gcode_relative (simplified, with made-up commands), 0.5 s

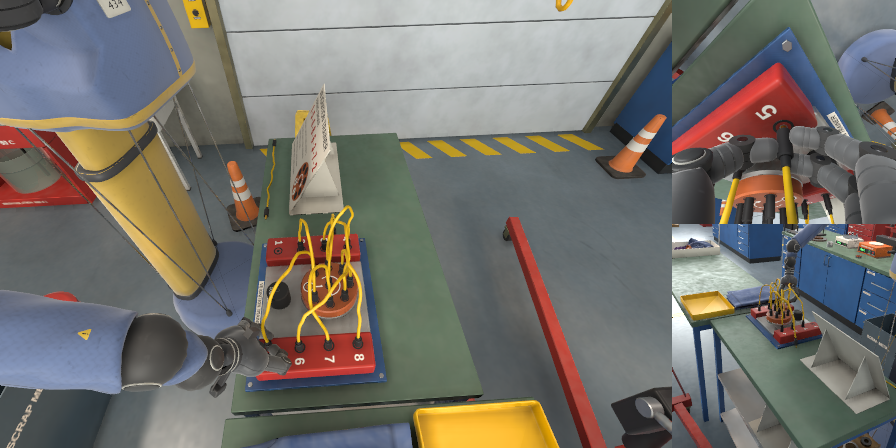R 586 -550 85, 14 46 -88, -90 42 8, 7, tips 0 -16 158, 15 15 160, -15 11 160. Base. Camera 793 -788 808, -13 65 -75, 98 18 -1

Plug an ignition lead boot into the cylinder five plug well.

G91 G1 X0.3 Y1.1 Z-15.6 A0.0 B0.0 C0.0 S0.0
